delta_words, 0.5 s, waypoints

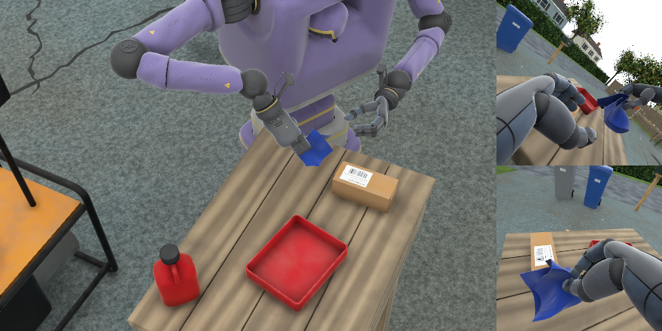R 56 1152 1066, 33 91 26, 37 13 -92, 2, tips 26 29 106, 26 47 106, 7 47 106. L 201 1198 1171, -93 12 -34, -34 6 94, 40, tips 17 -13 105, 26 -68 106, 7 -68 106. Camera 2112, -5 75 66, 100 6 0

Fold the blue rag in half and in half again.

R left 10 near 9 tipaway 1 ccw 1 tipright 2 close 2t501505498i500498499m500498499 L left 12 up 4 near 6 tipaway 2 ccw 4 tipleft 6 open 1t500500500i500500500m500500500
